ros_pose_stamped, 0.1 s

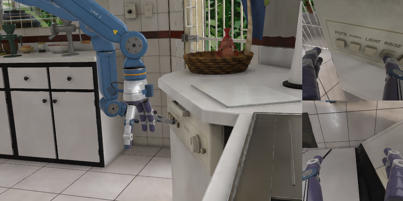R 629 23 862, 1 -1 -100, 1 100 -1, 126, tips 0 -75 146, 12 74 147, -12 74 147. L 525 546 764, 64 68 -36, 73 -69 0, 126, tips 0 75 145, 12 -74 147, -12 -74 147. Camera 980 -857 1151, -33 92 -21, 94 32 -5
right_pose: {position: {x: 0.6289, y: 0.0230, z: 0.8621}, orientation: {x: 0.005, y: 1.000, z: -0.003, w: 0.005}}
right_gripper: {position: 0.1261}
right_thumb: {thumb_x: 0.0000, thumb_y: -0.0750, thumb_z: 0.1455}
right_index: {index_x: 0.0115, index_y: 0.0737, index_z: 0.1467}
right_middle: {middle_x: -0.0115, middle_y: 0.0737, middle_z: 0.1467}
left_pose: {position: {x: 0.5246, y: 0.5458, z: 0.7636}, orientation: {x: -0.757, y: -0.325, z: -0.521, w: 0.223}}
left_gripper: {position: 0.1261}
left_thumb: {thumb_x: 0.0000, thumb_y: 0.0752, thumb_z: 0.1454}
left_index: {index_x: 0.0115, index_y: -0.0740, index_z: 0.1466}
left_middle: {middle_x: -0.0115, middle_y: -0.0740, middle_z: 0.1466}

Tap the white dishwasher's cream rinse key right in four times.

right_pose: {position: {x: 0.6291, y: 0.0228, z: 0.8616}, orientation: {x: 0.005, y: 1.000, z: -0.003, w: 0.005}}
right_thumb: {thumb_x: 0.0000, thumb_y: -0.0749, thumb_z: 0.1456}
right_index: {index_x: 0.0115, index_y: 0.0736, index_z: 0.1468}
right_middle: {middle_x: -0.0115, middle_y: 0.0736, middle_z: 0.1468}
left_pose: {position: {x: 0.5284, y: 0.5484, z: 0.7636}, orientation: {x: -0.757, y: -0.325, z: -0.521, w: 0.224}}
left_thumb: {thumb_x: 0.0000, thumb_y: 0.0751, thumb_z: 0.1455}
